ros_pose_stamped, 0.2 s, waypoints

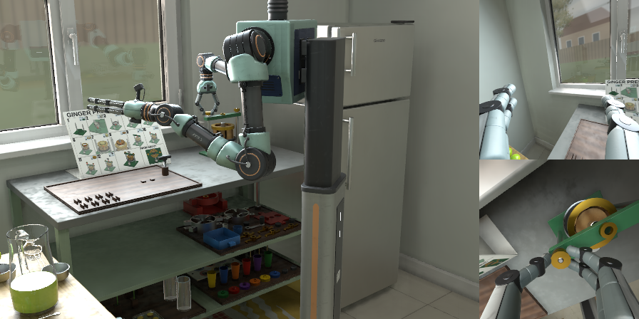R 582 -559 214, 0 1 -100, -83 -55 0, 20, tips 0 -18 145, 12 19 146, -12 19 147. L 549 249 373, 100 -2 8, -1 -98 -18, 126, tips 0 75 145, 12 -74 147, -12 -74 147. Base. Camera -517 1692 650, 37 -89 -26, -92 -38 -1
right_pose: {position: {x: 0.5823, y: -0.5585, z: 0.2142}, orientation: {x: -0.880, y: 0.474, z: 0.004, w: 0.003}}
right_gripper: {position: 0.0202}
right_thumb: {thumb_x: 0.0000, thumb_y: -0.0183, thumb_z: 0.1451}
right_index: {index_x: 0.0115, index_y: 0.0189, index_z: 0.1461}
right_middle: {middle_x: -0.0115, middle_y: 0.0190, middle_z: 0.1465}
left_pose: {position: {x: 0.5486, y: 0.2494, z: 0.3734}, orientation: {x: -0.673, y: 0.068, z: -0.734, w: 0.057}}
left_gripper: {position: 0.1261}
left_thumb: {thumb_x: 0.0000, thumb_y: 0.0751, thumb_z: 0.1455}
left_index: {index_x: 0.0115, index_y: -0.0741, index_z: 0.1465}
left_middle: {middle_x: -0.0115, middle_y: -0.0741, middle_z: 0.1465}
base: {forward: 0.0000, left: 0.0000, turn_left: 0.000}

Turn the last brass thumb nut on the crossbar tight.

right_pose: {position: {x: 0.5817, y: -0.5595, z: 0.2147}, orientation: {x: -0.726, y: 0.688, z: 0.003, w: 0.002}}
right_gripper: {position: 0.0057}
right_thumb: {thumb_x: 0.0000, thumb_y: -0.0044, thumb_z: 0.1393}
right_index: {index_x: 0.0115, index_y: 0.0096, index_z: 0.1431}
right_middle: {middle_x: -0.0115, middle_y: 0.0067, middle_z: 0.1425}
left_pose: {position: {x: 0.5484, y: 0.2494, z: 0.3735}, orientation: {x: -0.673, y: 0.069, z: -0.734, w: 0.057}}
base: {forward: 0.0002, left: 0.0002, turn_left: 0.000}
